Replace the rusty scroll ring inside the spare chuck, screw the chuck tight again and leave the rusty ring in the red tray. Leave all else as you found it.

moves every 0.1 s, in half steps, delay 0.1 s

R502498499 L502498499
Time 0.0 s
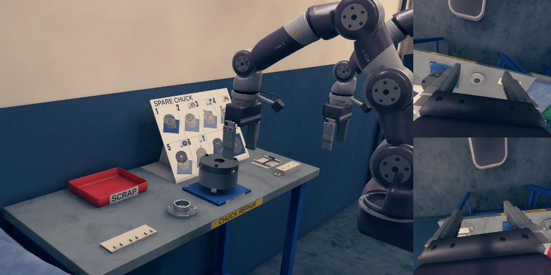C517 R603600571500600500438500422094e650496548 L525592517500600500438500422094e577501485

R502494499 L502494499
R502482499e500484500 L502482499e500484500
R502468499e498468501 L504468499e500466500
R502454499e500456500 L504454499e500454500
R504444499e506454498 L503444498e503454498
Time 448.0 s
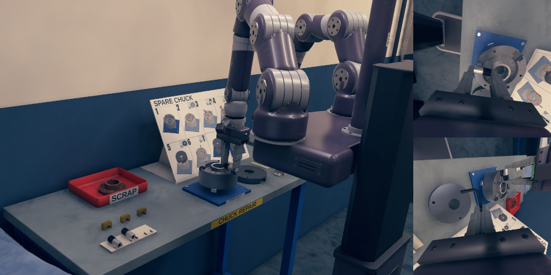C517 R545617618452571448452429448004e586515620 L526624578500600500426500567038e530500560

hold
hold
hold
hold
hold
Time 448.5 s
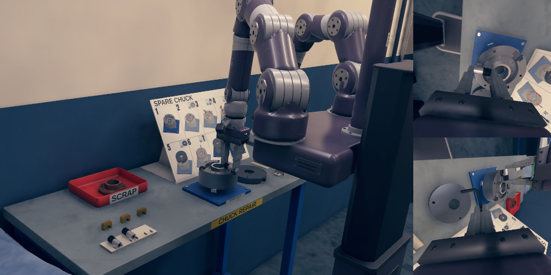C517 R545617618452571448452429448004e586515620 L526624578500600500426500567038e530500560

hold
hold
hold
hold
hold
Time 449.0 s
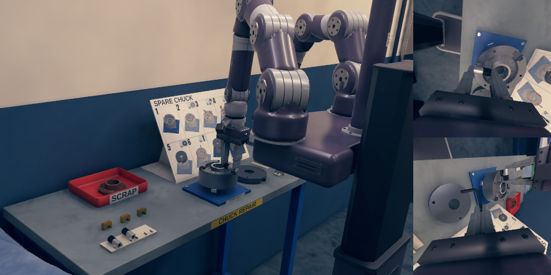C517 R545617618452571448452429448004e586515620 L526624578500600500426500567038e530500560

hold
hold
hold
hold
hold
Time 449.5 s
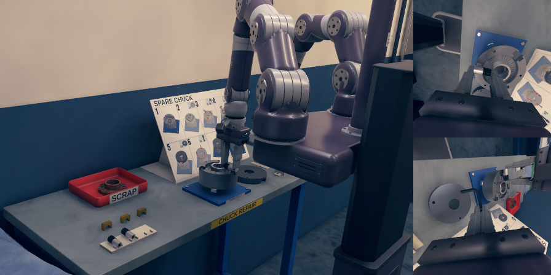C517 R545617618452571448452429448004e586515620 L526624578500600500426500567038e530500560

hold
hold
hold
hold
hold
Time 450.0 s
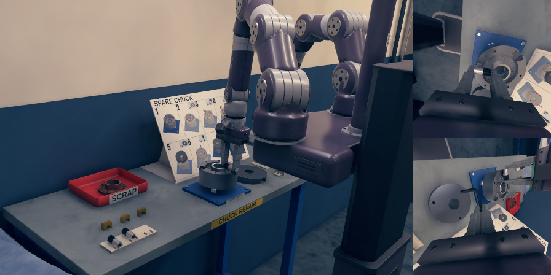C517 R545617618452571448452429448004e586515620 L526624578500600500426500567038e530500560

hold
hold
hold
hold
hold
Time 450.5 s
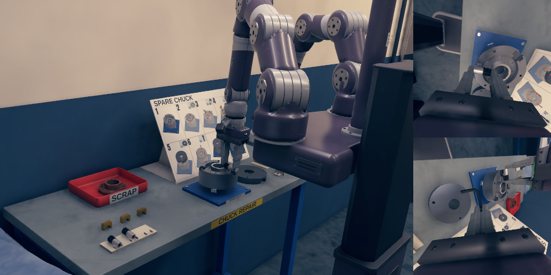C517 R545617618452571448452429448004e586515620 L526624578500600500426500567038e530500560

hold
L501500499
L503502500
L501502501
L501504501
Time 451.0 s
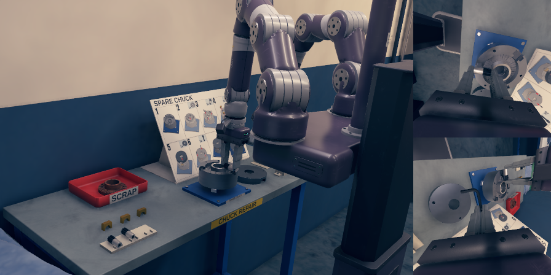C517 R545617618452571448452429448004e586515620 L526625578500600500426500567038e531500560

L501502499
hold
hold
hold
hold
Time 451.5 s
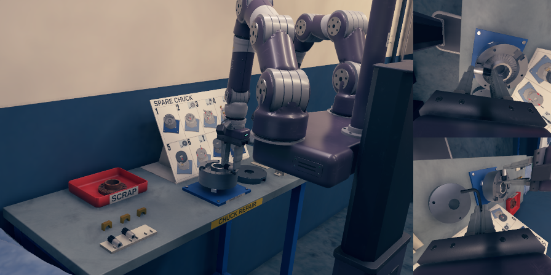C517 R545617618452571448452429448004e586515620 L526625579500600500426500567038e531501561

hold
hold
hold
hold
hold
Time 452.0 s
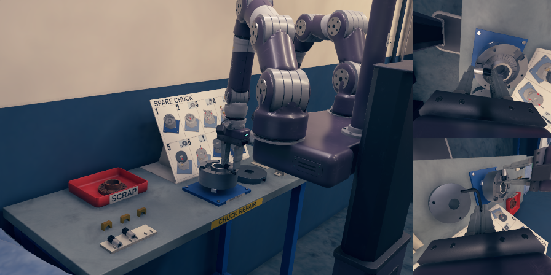C517 R545617618452571448452429448004e586515620 L526625579500600500426500567038e531501561

hold
hold
hold
hold
hold
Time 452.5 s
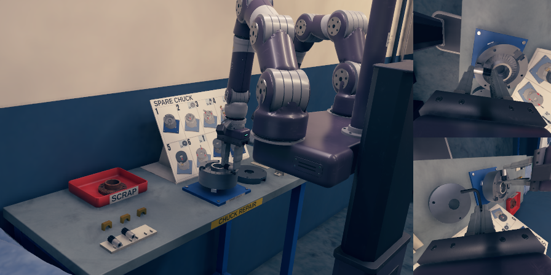C517 R545617618452571448452429448004e586515620 L526625579500600500426500567038e531501561

hold
hold
hold
hold
hold
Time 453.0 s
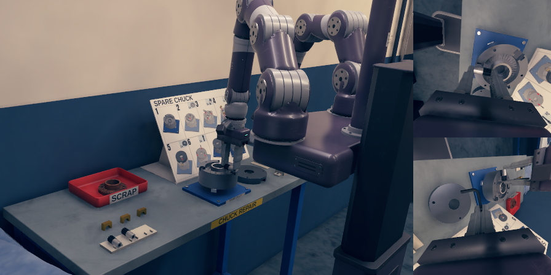C517 R545617618452571448452429448004e586515620 L526625579500600500426500567038e531501561

hold
hold
hold
hold
hold
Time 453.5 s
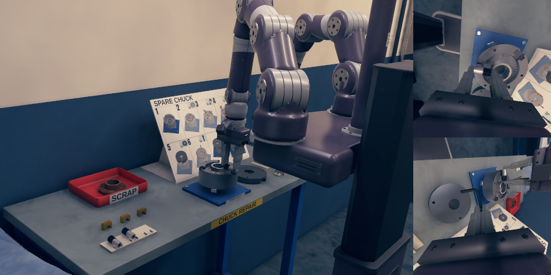C517 R545617618452571448452429448004e586515620 L526625579500600500426500567038e531501561

hold
hold
hold
hold
hold
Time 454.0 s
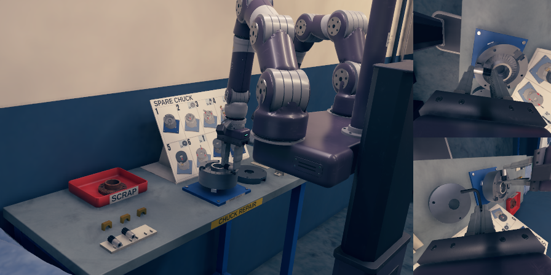C517 R545617618452571448452429448004e586515620 L526625579500600500426500567038e531501561

hold
hold
hold
hold
hold
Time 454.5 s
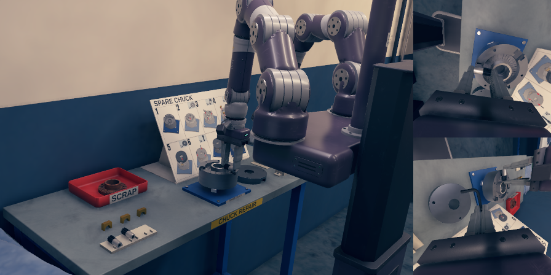C517 R545617618452571448452429448004e586515620 L526625579500600500426500567038e531501561

hold
hold
hold
hold
hold
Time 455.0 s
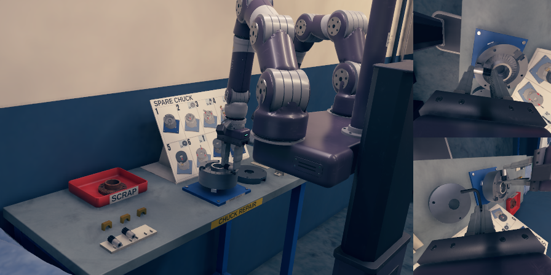C517 R545617618452571448452429448004e586515620 L526625579500600500426500567038e531501561

hold
hold
hold
hold
hold
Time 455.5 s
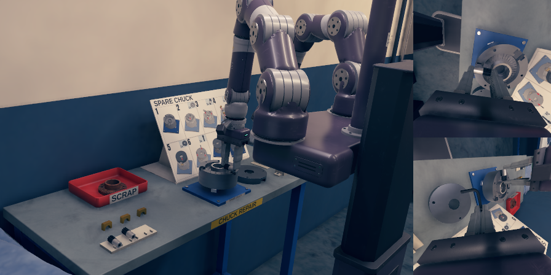C517 R545617618452571448452429448004e586515620 L526625579500600500426500567038e531501561

hold
hold
hold
hold
hold
